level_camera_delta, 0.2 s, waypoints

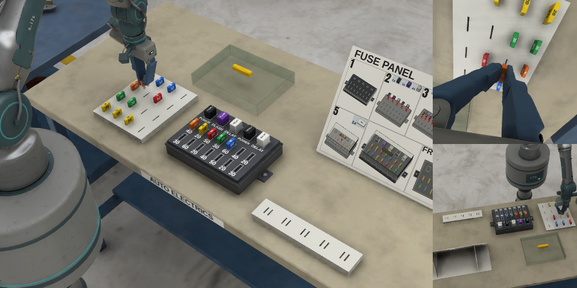R -311 1145 1461, 0 100 0, -76 0 65, 8. Base. Camera 1221, -6 70 71, 100 8 0

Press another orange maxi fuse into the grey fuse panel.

R523466474500500500492 B500500500
